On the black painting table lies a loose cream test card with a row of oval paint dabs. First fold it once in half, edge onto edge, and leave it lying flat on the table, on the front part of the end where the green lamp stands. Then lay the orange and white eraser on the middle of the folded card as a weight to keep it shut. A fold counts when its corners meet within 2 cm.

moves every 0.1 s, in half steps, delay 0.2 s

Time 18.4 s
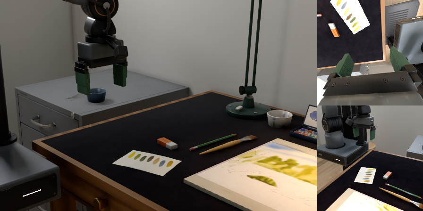C517 R466574532499600500427499431094e397491496

hold
R504504501500498500500
R511514498500494500500
R524530496500488500500
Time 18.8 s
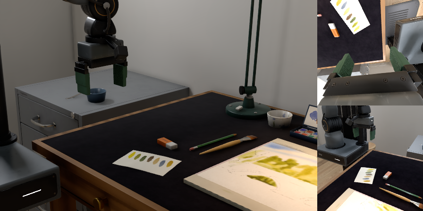C517 R466574532499600500428499431094e397491496

R538546496500482500500
R549560494501476498500
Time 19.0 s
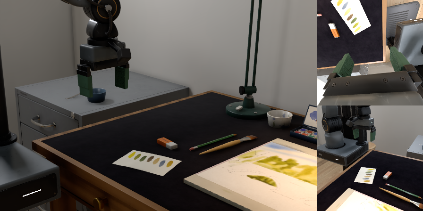C517 R468577531499600500431499428094e400491497

R555568493501472498500
R558568492499474497500
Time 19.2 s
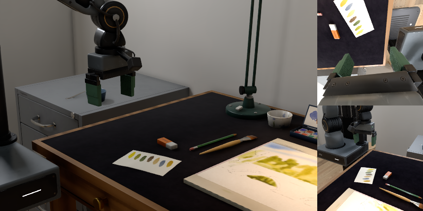C517 R474584531499600500438499422094e406493500

R555566493499480497500
R549562494500486500500
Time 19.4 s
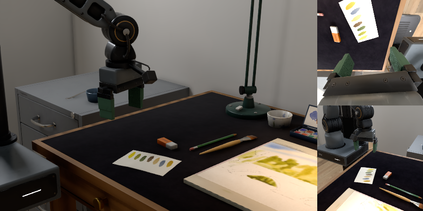C517 R480591530500600500446500416094e414495502

R544556495
R535544497
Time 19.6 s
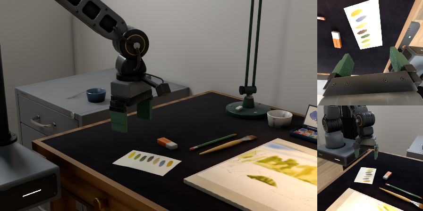C517 R486598529499600500451500413094e422499504

R524528496
R511514498
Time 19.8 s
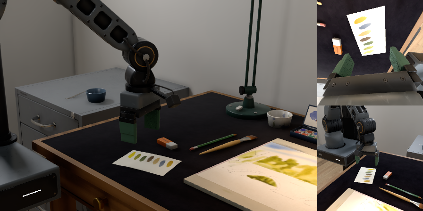C517 R490604529499600500451499413094e427502505

R506506499
hold
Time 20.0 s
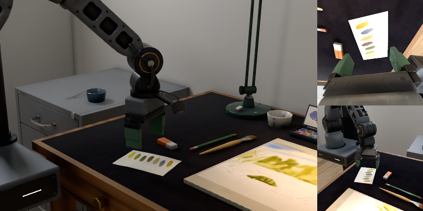C517 R491605529499600500451500413094e429503506

R500500500
hold
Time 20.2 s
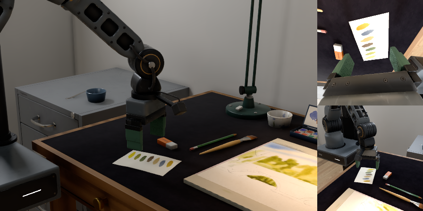C517 R491606529499600500451500413094e429503506

hold
R500502500
R499510497
R501520496497500501500
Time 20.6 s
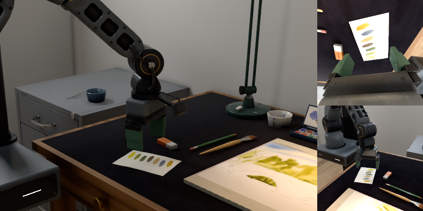C517 R491606529500600500451500413094e429503506

R500534493496500502500
R500544493493500503500
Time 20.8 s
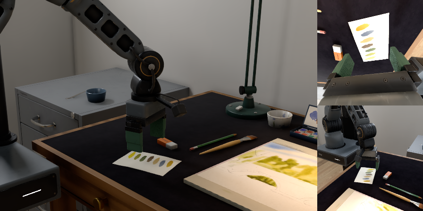C517 R492608528499600499451499413094e430504506

R500540493
R499530494497498501500
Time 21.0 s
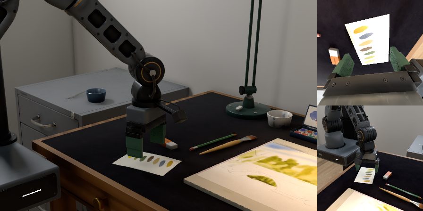C517 R492613527498600497451496413094e433506507

R498522496
R500516500
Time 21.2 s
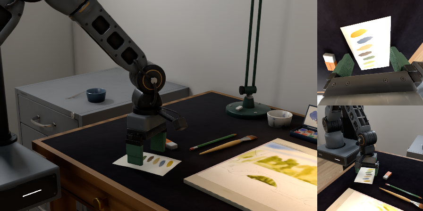C517 R491616527498600496452495413094e435508508

R500510500
hold
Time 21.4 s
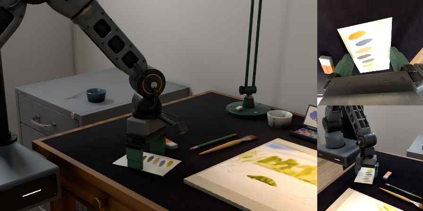C517 R491617526498600496452496412093e435508508

hold
R498504496496502502500
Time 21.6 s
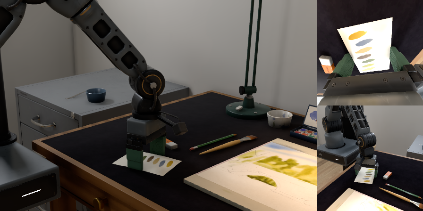C517 R491618526498600497452497412093e435508508

R496502495
R497502493
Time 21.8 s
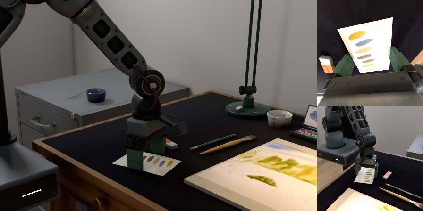C517 R491618526498600497452496412094e435508508

R495504492497500501500
R497506493501500498500
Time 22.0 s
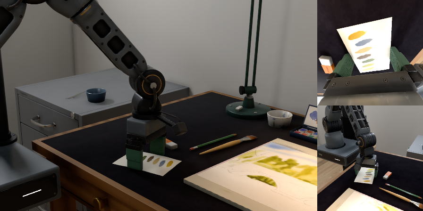C517 R491618526498600497452496413094e435508508

R497508493503500499500
R497508493503500499500
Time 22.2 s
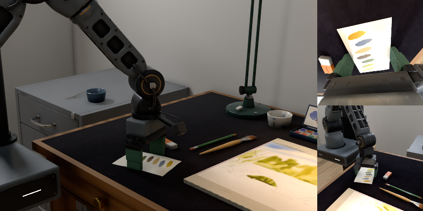C517 R491618526499600498452498413094e435508507

R498510496501500498494
R496510495501500498500
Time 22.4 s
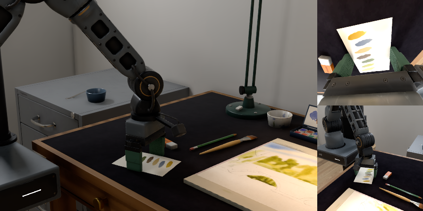C517 R491618526499600499452499413094e435507507

R495510492503500499490
R495510492503500499490
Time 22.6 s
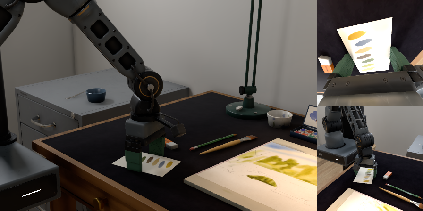C517 R491618525499600499452499413094e435507507

R494510494501500498490
R498510496502500497494
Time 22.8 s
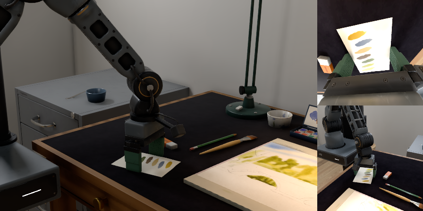C517 R490618524499600499451499413085e435507506

R496510495504500498490
R496510495
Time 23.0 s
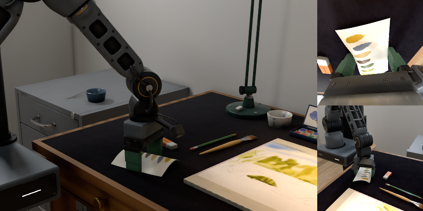C517 R490618524499600499451498413079e434507506

R496512495503500499490
R495510492503500499490
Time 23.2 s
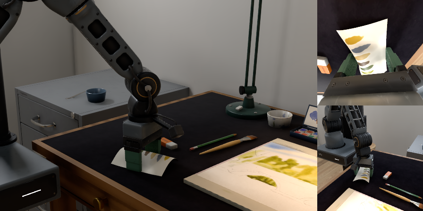C517 R490618523500600499451499413074e434506506

R497510493504500498490
R495510492
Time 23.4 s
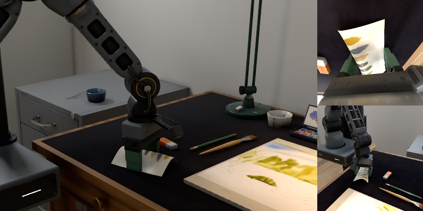C517 R489618522499600499451499413064e434506505

R496508495503500499490
R497508493501500498490
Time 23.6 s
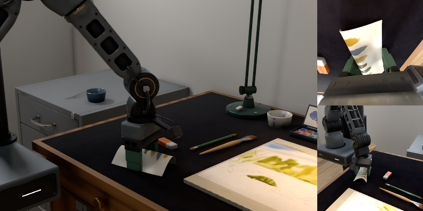C517 R489618522500600499451499413056e433506505

R498508496502500497490
R498508496503500499500
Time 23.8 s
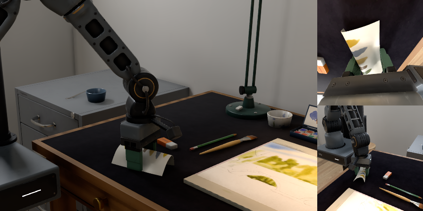C517 R488617521500600499451499413046e433506505

R499506497503500499490
R498502496501500498490
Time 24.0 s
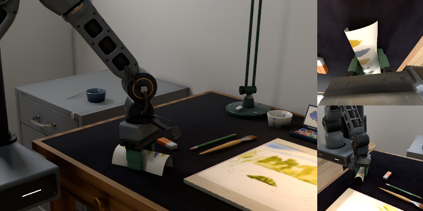C517 R488618520500600500452499413038e433506504

R498502499501500498490
R497502498500500500490
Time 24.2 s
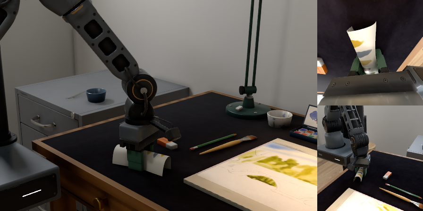C517 R488618520500600500452500413028e433505504

R498502499500500500490
R498502499500500500490
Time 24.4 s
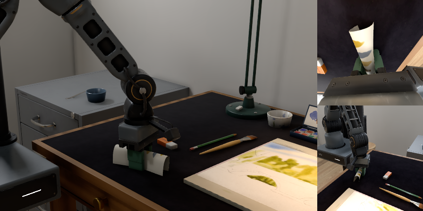C517 R488618520500600500452500412019e433505504

R498502499500500500494
R498502499500500500495
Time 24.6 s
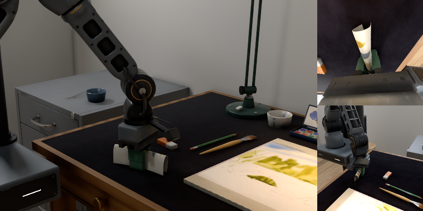C517 R487618519500600500452500412010e433505504

hold
R500502500
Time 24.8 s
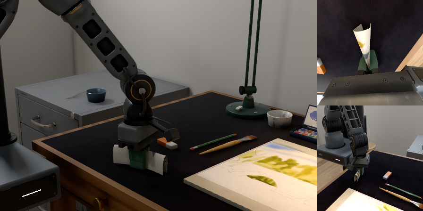C517 R487618519500600500452500412002e433505504

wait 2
R500500500491502506500
R500498500480502513500
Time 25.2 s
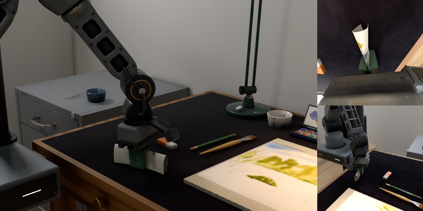C517 R487618519500600500452500412002e433505504

R501496503471500515500
R501494503469500515500
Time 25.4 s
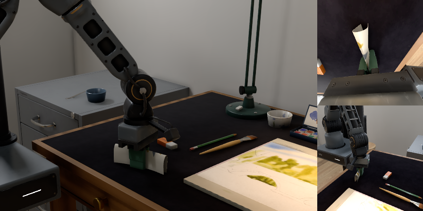C517 R487618519496600495452494413002e434506505

R502494501470500516500
R502496501470500516500
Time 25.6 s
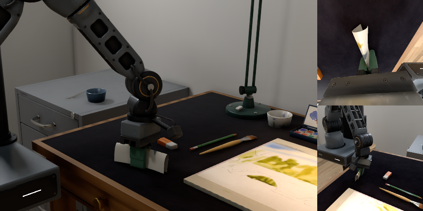C517 R487617519491598483453481414002e436509508

R500498500470500516500
R499498502470500516500
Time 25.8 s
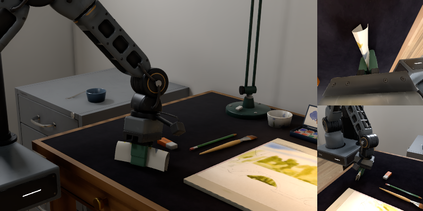C517 R488617519484595472454468417002e439512511

R502498501471500515500
R502498501474500514520
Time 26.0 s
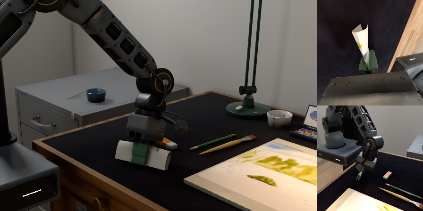C517 R487616519479590462457456421002e441515514

R496496495485500509500
R493492488496500502536
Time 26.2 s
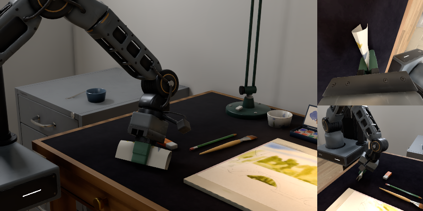C517 R488616520474584452459445427002e444519517

R493490488
R494490491500500500540
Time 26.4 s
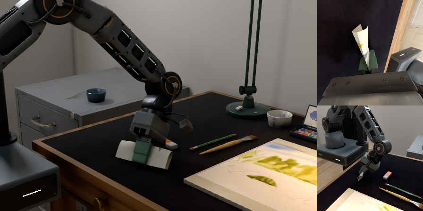C517 R487615519471581448461441429002e443519517

R495490492500500500538
R497488493500500500540
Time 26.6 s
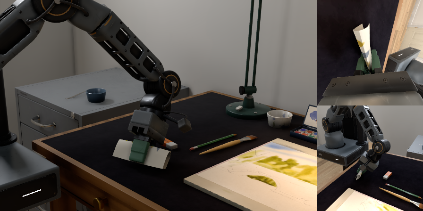C517 R487614518472581449461441429021e443518516

R499488497500500500536
R500490500500500500540
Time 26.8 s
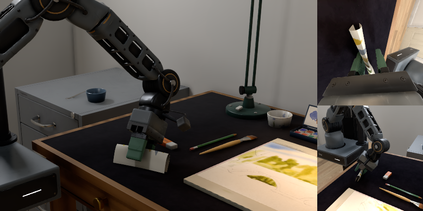C517 R486613517472581449461441429039e442517516

R501490503500500500532
R504490505500500500533
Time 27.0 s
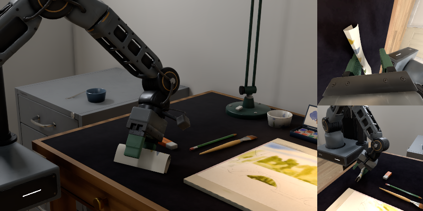C517 R486612517472581449461441429057e441516515

R506490509
R506492513
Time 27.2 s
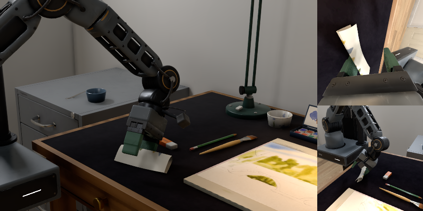C517 R486611517472581449461441429075e441516515

R510496518
R512496522
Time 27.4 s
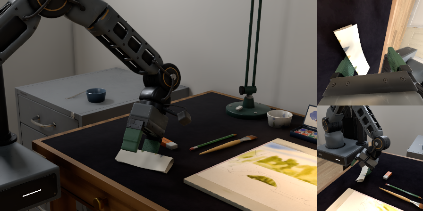C517 R487610518471581449461441429092e441516516

R511490519
R509484515501502498500
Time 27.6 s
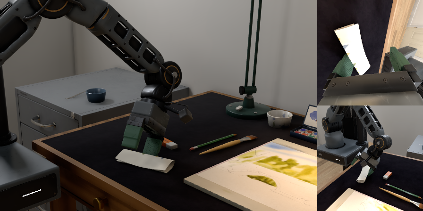C517 R488609521472581449461441429094e442517517

R503484509502514494500
R499488504503530488500
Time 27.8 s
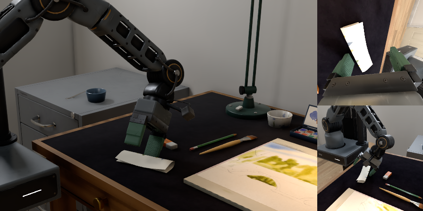C517 R489608523472581449461441429094e442518518

R501490503506542483500
R501490506507550478500
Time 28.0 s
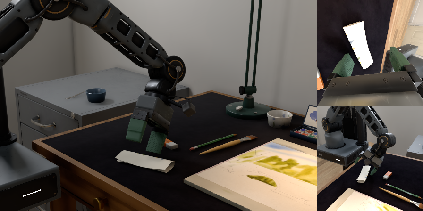C517 R490606524471582451454443432094e441517517

R500490507506554476500
R501494506508554477460
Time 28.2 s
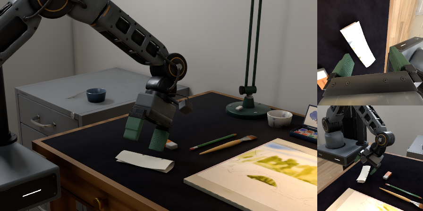C517 R490605524469586459438449440094e441515515

R502498504508554477460
R502502504508554477460
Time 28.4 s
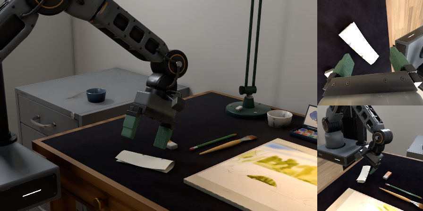C517 R490604525470590467422457454094e439513512

R501504506508554477460
R502506504508552477460
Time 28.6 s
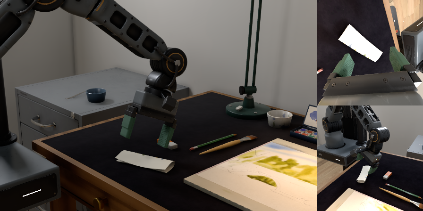C517 R490604525472593476411466471084e438511510

R505510503506552476500
R504510505506554476500
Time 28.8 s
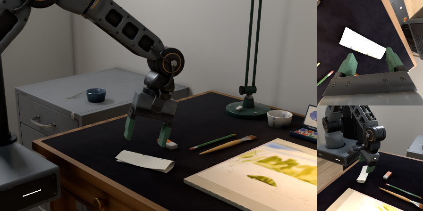C517 R490605526476596484404475489066e436509509

R504512505508554477500
R505512503508550477500
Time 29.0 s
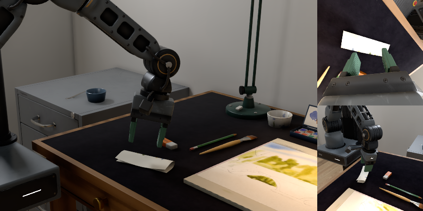C517 R491606526483598491402484509048e434507507

R504510501506542480500
R502506501504532486500
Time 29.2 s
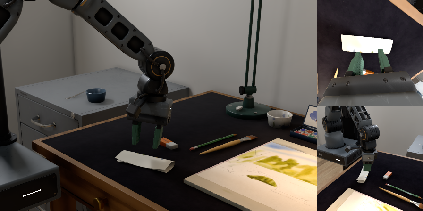C517 R491608527491599496405492529040e432505506

R502504501503520492500
R502502501502508497500
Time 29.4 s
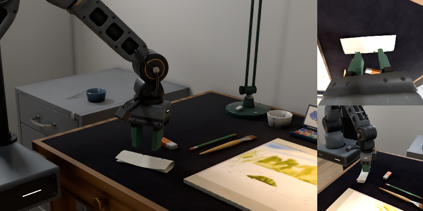C517 R492609527497600499410498543040e431504506

R500500500501502498500
hold
